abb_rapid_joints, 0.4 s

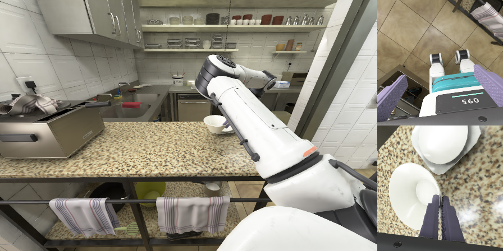R joints 118 15 93 86 89 91 -18, 404 -621 112, 47 6 -88, -88 -11 -47, 6. L joints 143 22 -83 90 -37 112 -97, 271 70 341, 0 0 -100, 0 -100 0, 128. Torso joints 330. Camera 134 -66 408, 62 -63 -46, -71 -70 0
T_ROB_R: MoveAbsJ [117.9,14.9,92.7,86.4,89.1,90.9,-17.5], vmax, fine, tool0;
T_ROB_R: g_MoveTo 6.0;
T_ROB_L: MoveAbsJ [143.3,22.1,-82.5,90.0,-36.7,112.0,-97.3], vmax, fine, tool0;
T_ROB_L: g_MoveTo 128.0;
Set_torso [329.8];

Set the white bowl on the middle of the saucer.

T_ROB_R: MoveAbsJ [115.6,27.2,92.8,65.7,92.4,85.1,2.1], vmax, fine, tool0;
T_ROB_R: g_MoveTo 0.4;
